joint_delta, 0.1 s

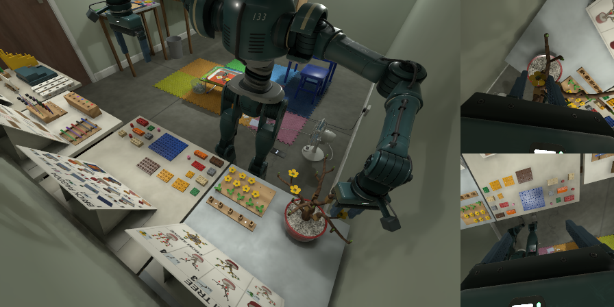R joints -24 138 32 108 -49 77 -143, 408 -266 455, 0 0 -100, 0 -100 0, 110. L joints 80 73 -89 71 90 -82 28, 456 546 237, 0 -1 -100, 49 -87 0, 38. Torso joints 492. Base. Camera 839 421 779, -54 -36 -76, -56 83 1

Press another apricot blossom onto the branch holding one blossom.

L515505509516496476511500 B500500500
